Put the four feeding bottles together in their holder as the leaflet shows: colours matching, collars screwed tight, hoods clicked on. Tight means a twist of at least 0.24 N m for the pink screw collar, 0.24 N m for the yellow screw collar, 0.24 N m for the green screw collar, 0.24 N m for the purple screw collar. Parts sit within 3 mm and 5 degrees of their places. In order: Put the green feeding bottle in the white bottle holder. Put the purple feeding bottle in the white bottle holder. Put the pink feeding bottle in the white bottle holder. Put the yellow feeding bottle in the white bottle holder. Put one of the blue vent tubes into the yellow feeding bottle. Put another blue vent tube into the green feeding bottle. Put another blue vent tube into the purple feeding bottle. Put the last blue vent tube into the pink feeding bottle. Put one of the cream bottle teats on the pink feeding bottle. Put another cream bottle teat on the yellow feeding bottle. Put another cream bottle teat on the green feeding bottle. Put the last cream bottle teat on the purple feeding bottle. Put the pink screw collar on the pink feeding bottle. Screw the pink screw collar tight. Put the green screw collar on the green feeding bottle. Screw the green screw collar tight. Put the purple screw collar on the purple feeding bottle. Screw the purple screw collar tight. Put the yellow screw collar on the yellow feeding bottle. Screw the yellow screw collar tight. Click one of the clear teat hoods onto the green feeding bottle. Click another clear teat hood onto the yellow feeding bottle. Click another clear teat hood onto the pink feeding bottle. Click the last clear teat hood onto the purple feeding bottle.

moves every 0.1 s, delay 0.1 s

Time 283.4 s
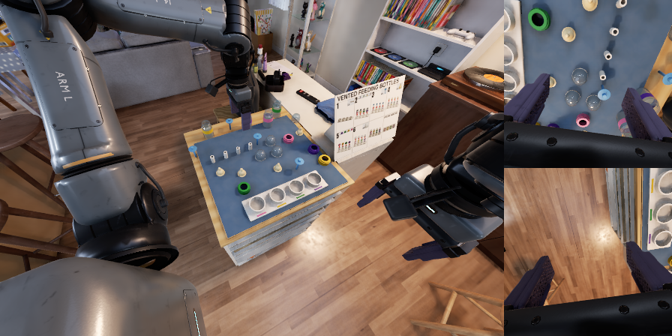C554 R564579274499600500458500591094e534499197 L489596375498600499457500590094e428509333

hold
R500499500 L500499500
R500496500e500496500 L500496500e500496500
R500492500e500492500 L500492500e500492500
R500488500e500488500 L500489500e500488500
R500485500e500484500 L500485500e500485501
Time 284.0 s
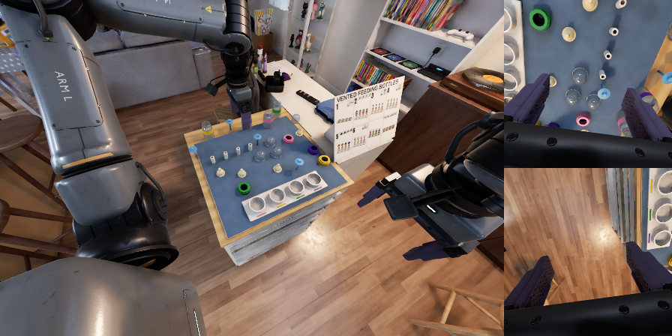C554 R564578274499600500458500591094e534498197 L489596375498600499457500590094e428509333

R500482500e501481500 L500481500e500481501
R500478500e500479500 L500478500e500479500
R500475500e498478500 L500476500e500478498
R500475500e498479500 L500476500e501478498
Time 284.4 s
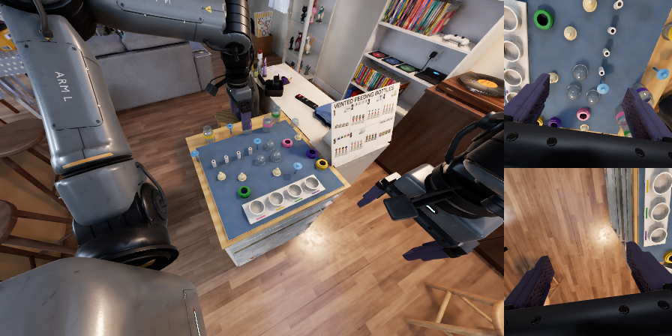C554 R563580275499600500458500591094e534500198 L488597376498600499457500590094e427510333

R500479500e499480500 L500478500e500479499
R500480500e499480500 L500479500e500480500
R500481500e500480500 L500481500e500480500
R500481500e501480500 L500481500e500480500
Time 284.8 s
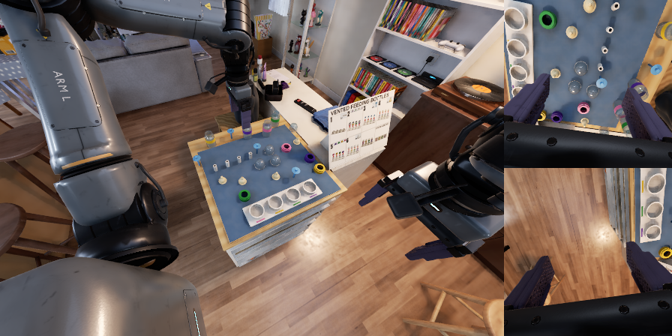C554 R564578273499600499458500591094e533499197 L489595375498600499457500590094e428509332

R500480500e500480500 L500480500e500480500
R500480500e500480500 L500480500e500481500
R500480500e500480500 L500480500e500480500
R500480500e500480500 L500480500e500480500
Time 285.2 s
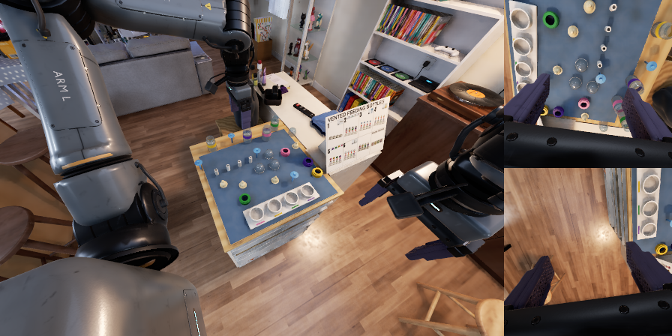C554 R563578274499600500458500591094e533498198 L488595376498600499457500590094e428509332

R501481500e500481500 L500481500e500481500
R500482500e500481500 L500482500e500481500
R500480500e500480500 L500480500e500480500
R500479500e500480500 L500480500e500480500
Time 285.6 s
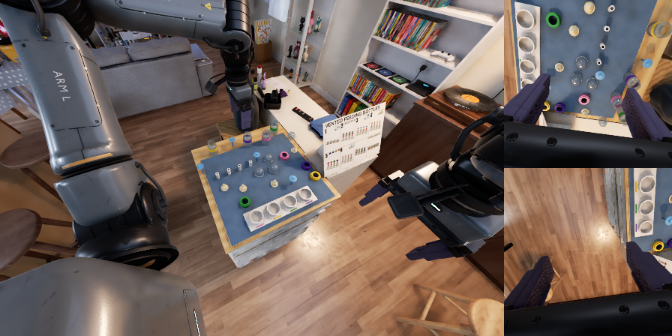C554 R564579273499600500458500591094e533500196 L489596374498600499457500590094e428510331

R500480500e500481500 L500481500e500481500
R500482500e500481500 L500481500e500481500
R500482500e501481501 L500481500e500481500
R500480500e500480500 L500480500e500480500
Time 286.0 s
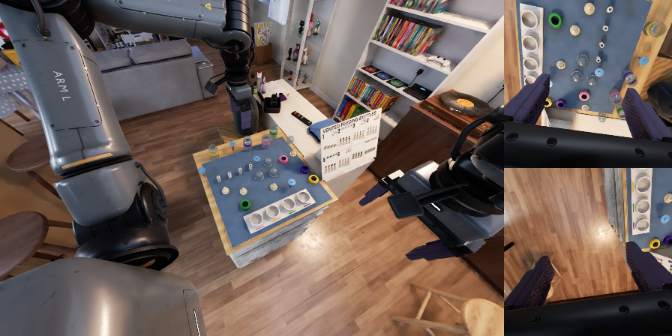C555 R560581270499600500458500591094e530502194 L485598372498600499457500590094e425512329

R500480500e500480500 L500481500e500480500
R500480500e500480500 L500480500e500480500
R500480500e500480500 L500480500e500480500
R500480500e500480500 L500480500e500480500
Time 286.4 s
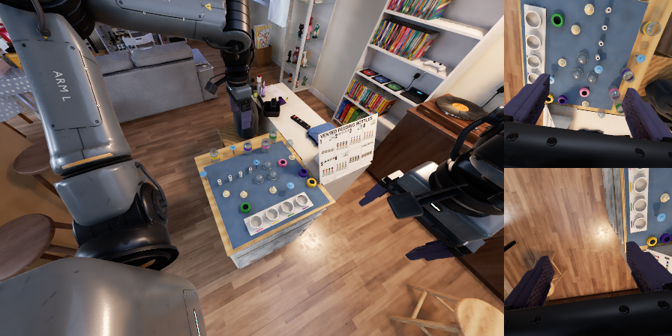C554 R561578274499600500458500591094e531499197 L486596375498600499457500590094e426509332

R500481500e500480500 L500481500e500480500
R500480500e500480500 L500480500e500480500
R500480500e500480500 L500480500e500480500
R500480501e500480500 L500480500e500480501
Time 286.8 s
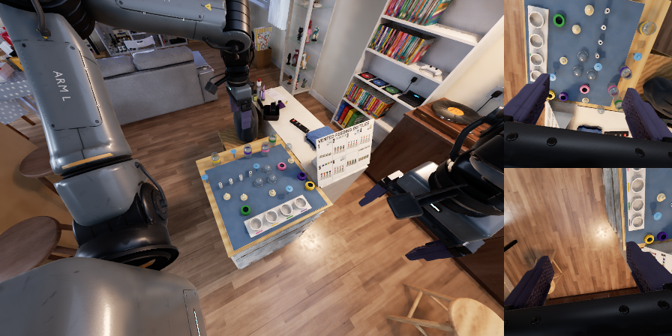C554 R563577273499600500460500592094e530497197 L490595376498600499459500591094e428507334

R500480500e500480500 L500480500e500480500
R500480500e500480500 L500480500e500480500
R500481500e501480500 L500481500e500481501
R500483500e502481500 L500483500e500481502
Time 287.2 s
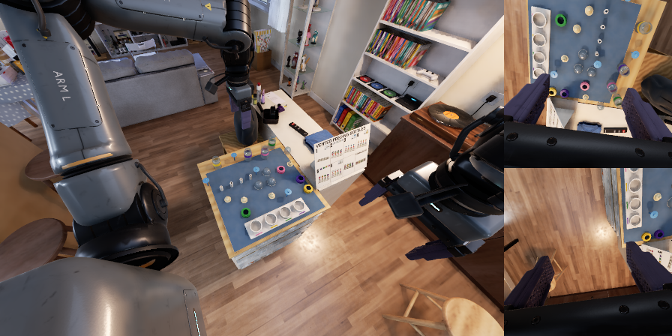C554 R564577272499600500458500591094e533498196 L488594374498600499457500590094e428508331

R500487500e503483500 L500487500e500484502
R500491500e502488500 L500492500e500489501
R500495500e500494500 L500495500e500494500
hold
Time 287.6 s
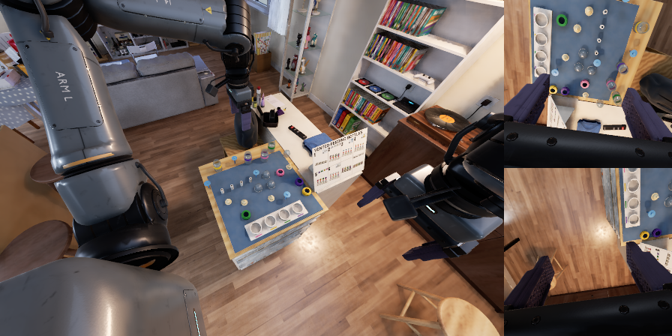C554 R562576273499600500458500591094e532496196 L487594375498600499457500590094e426506332

hold
hold
hold
B500505495
B501514483
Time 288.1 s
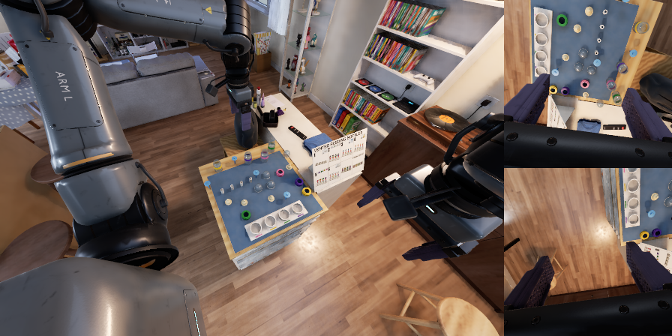C554 R562577273499600500459500591094e532496197 L487594375498600499457500590094e427507333

B503526469
B505537456
B506546446
B507553437
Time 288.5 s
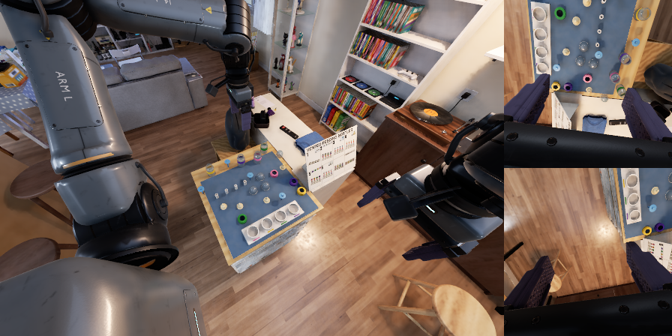C554 R565583275499600500460500592094e534502199 L492600378498600499459500591094e430513337

B508558431
B509561428
B509561428
L500500500 B509559430
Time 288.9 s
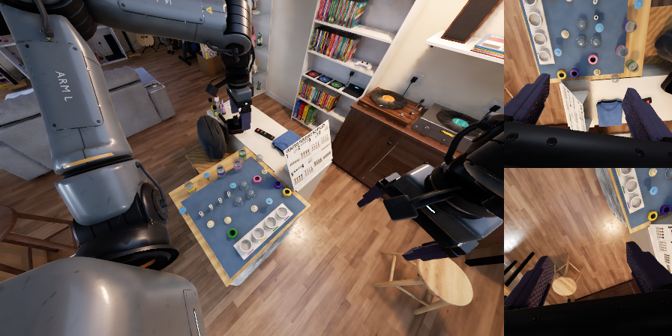C554 R564582273499600500461500592094e532501197 L492599377498600499460500592094e430512336

B508554435
B507548443
B505540453
B503529465
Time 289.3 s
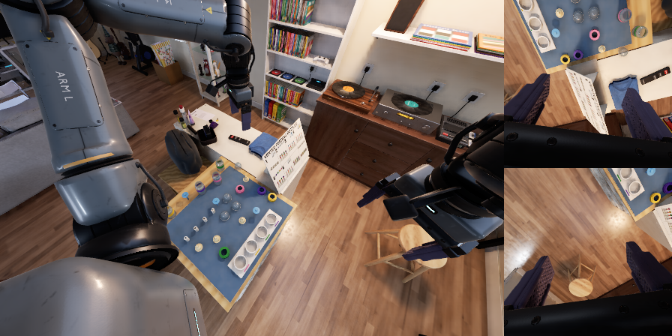C554 R562580276499600500462500593094e528500202 L491597381498600499461500592094e430510344

B502518478
B501507491
hold
hold
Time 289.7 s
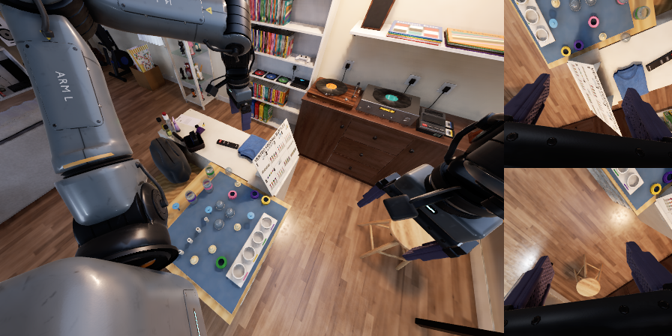C554 R565584275499600500458500591094e536503198 L489601376498600499456500590094e429514333

hold
hold
hold
L499501502
L497504507500502499500
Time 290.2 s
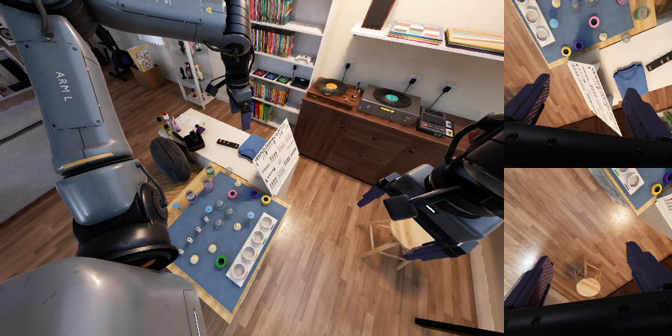C554 R569578274499600500458500591094e539498197 L492596375498600499456500590094e432508332

L493509514501505498500
L489514521502507497500
L484519527503509496500
L480525531504511496500e483520511
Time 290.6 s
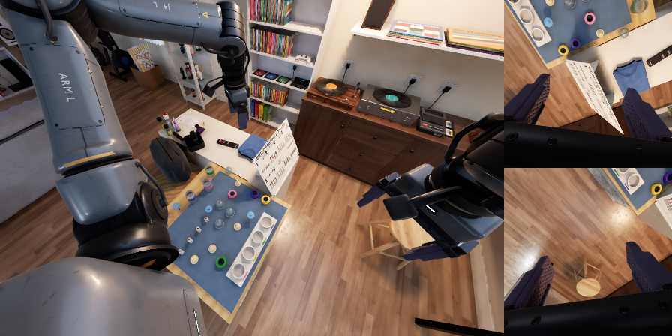C554 R569578274499600500458500591094e539498197 L489599381501600500462500593094e430511334

L475532534505512497500e482525513
L471539536505514498500e482528514
L466546536506517499500e483530514
L463553534507518501500e484533513
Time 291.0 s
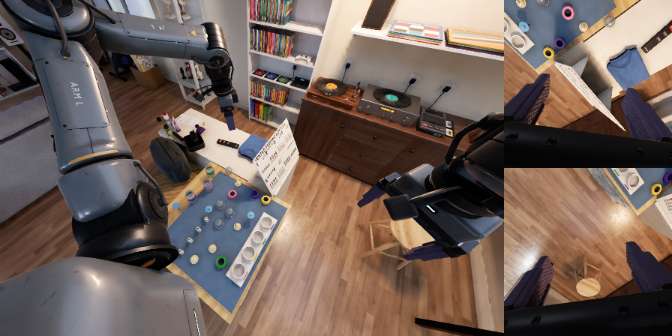C554 R569578274499600500458500591094e539497197 L477616398507600507484495599094e421525341

L461559530507519503500e485536513
L460563526508521505500e487538512
L459566520507523508500e490538511
L460567514506524510500e494539511
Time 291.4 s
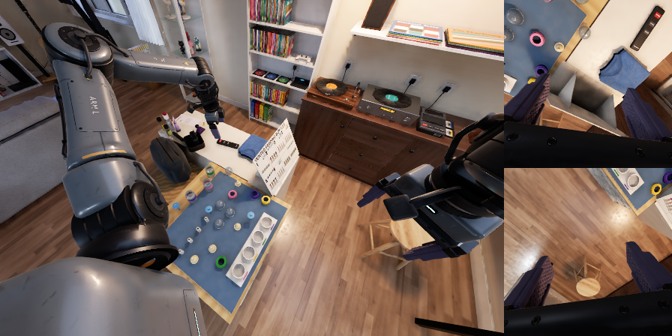C554 R569578274499600500458500591094e539498197 L462639409505599514511486598094e416537345

L463565510506524511500e496538509
L467562504505524512500e500536508
L470557501504524513500e503533507
L474550500503523513500e503530505
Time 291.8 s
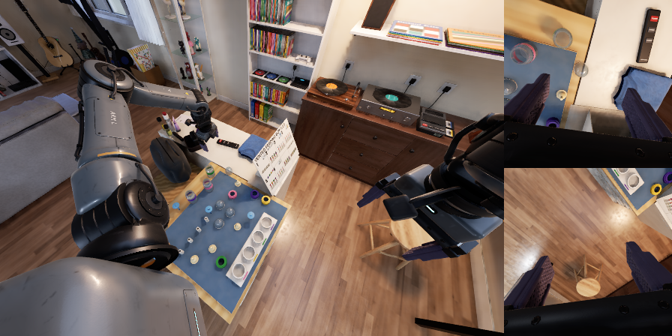C554 R569578274499600500458500591094e539498197 L444671413494598521553485584094e415558350

L478543498503522512500e505527505
L482536497502519511500e505522504
L485529497501516510500e506519502
L491520498501513508500e505514502
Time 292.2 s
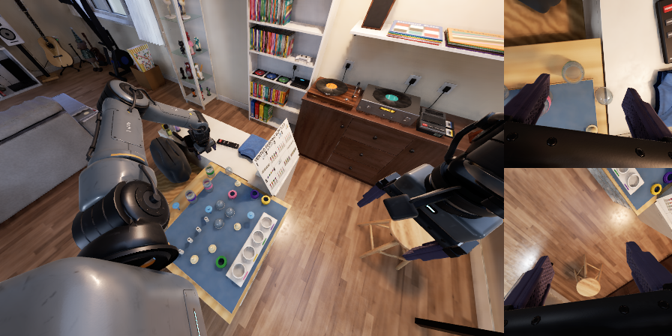C554 R569578274499600500458500591094e539498197 L436687412486595526576493565094e417566351

L493513499501509505500e503509501
L496507500501504503500
L499502500
L501500500500500500500
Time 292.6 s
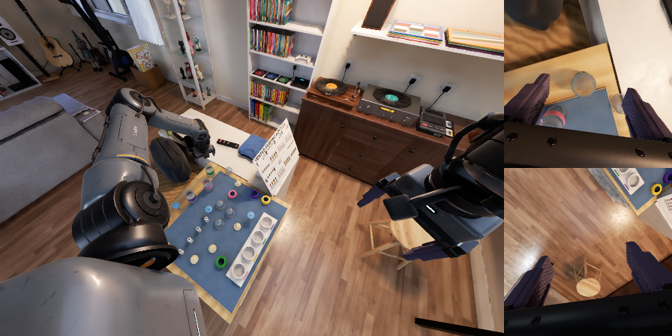C554 R568578274499600499458500591094e539498197 L433694412481594530585500553094e419571352

hold
L500500500
L500502500500500500484
L500508500
L501514499
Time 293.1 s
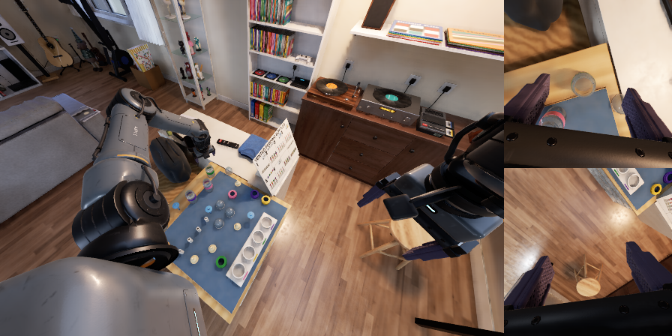C554 R569578274499600500458500591094e539498197 L433694412481594530585500553094e419571352

L500518499
L500519500
L500517500
L500513499
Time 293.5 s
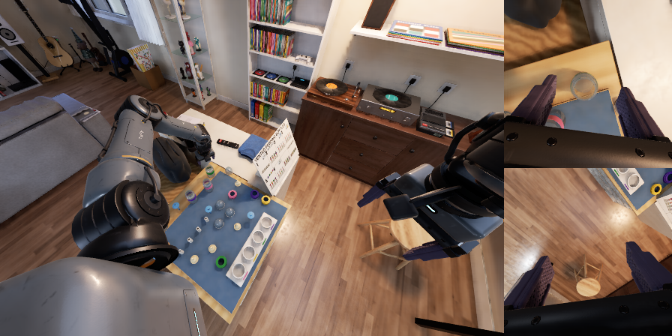C554 R569578274499600500458500591094e539498197 L433702412481594530585500553078e421577352

L499509499
L500506500
hold
hold
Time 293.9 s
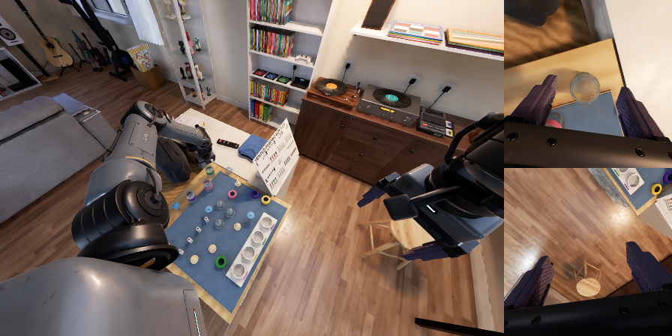C554 R569578274499600500458500591094e539498197 L433706411481594530585500553078e422581352

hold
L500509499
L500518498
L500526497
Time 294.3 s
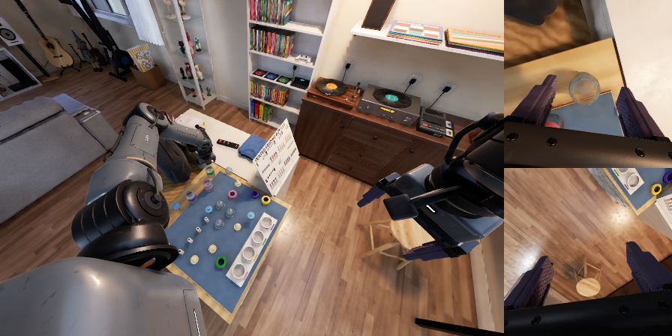C554 R569578274499600500458500591094e539498197 L434711411481594530585500553078e424584352

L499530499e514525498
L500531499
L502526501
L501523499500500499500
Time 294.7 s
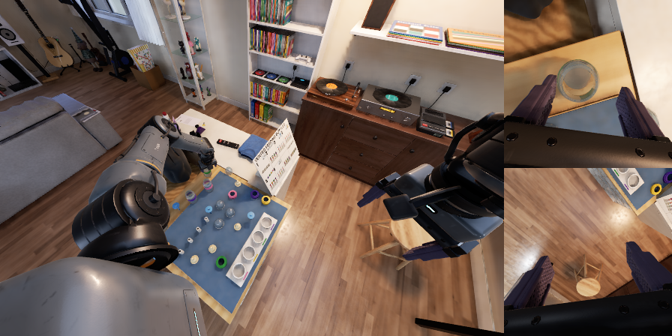C554 R569578274499600500458500591094e539498197 L434722411481594530585500553078e428593351

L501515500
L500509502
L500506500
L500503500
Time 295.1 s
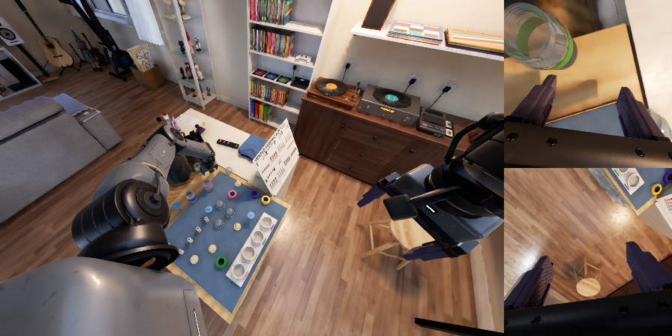C554 R569578274499600500458500591094e539498197 L434728411482594529585500553078e432601349

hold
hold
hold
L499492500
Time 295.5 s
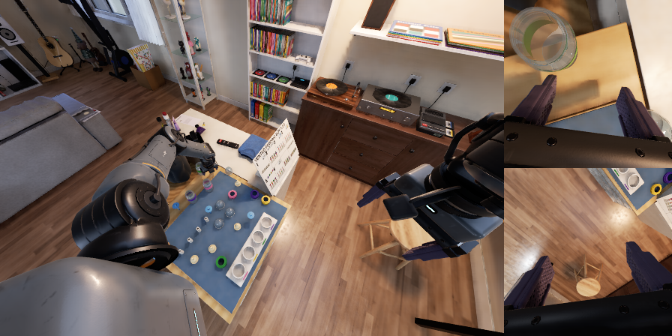C554 R569578274499600500458500591094e539498197 L434729411482594530585500553078e432602349

L499484500
L500476501
L500472501500501500500
L495469503500504500500
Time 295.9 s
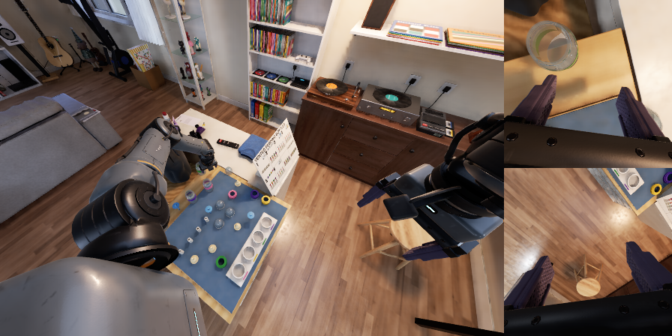C554 R569578274499600500458500591094e539498197 L434719411482594530585500553078e427592352

L488470503500508500500
L480475505500511500500
L475482506499512500500
L475490506499510500500
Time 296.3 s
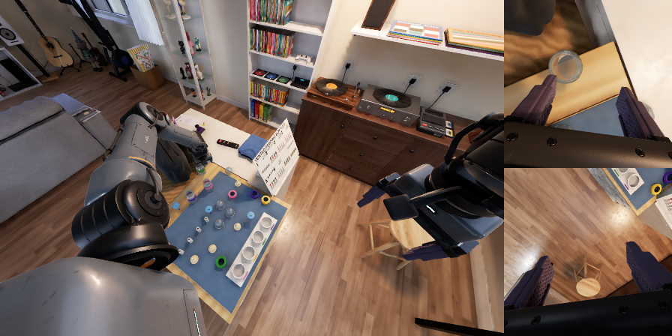C554 R569578274499600500458500591094e539498197 L427708413485593532591500541078e422581352

L478497506500508500500
L483503505500506500500
L488505504500504500500
L494506502
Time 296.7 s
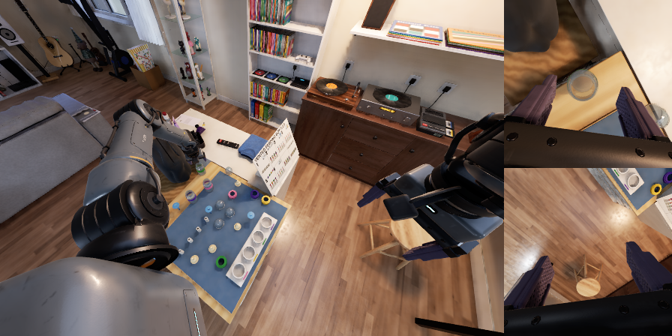C554 R569578274499600500458500591094e539498197 L418708415489594533595500530078e419579352

L497507501500501500500
hold
hold
hold
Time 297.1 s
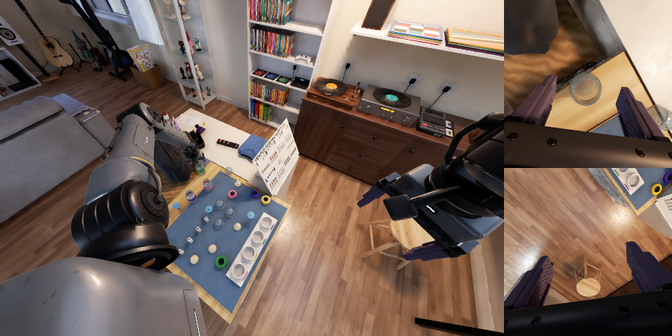C554 R569578274499600500458500591094e539498197 L417710415490594533596500529078e420581351

hold
L500507500
L500515500
L500522498
L500524499
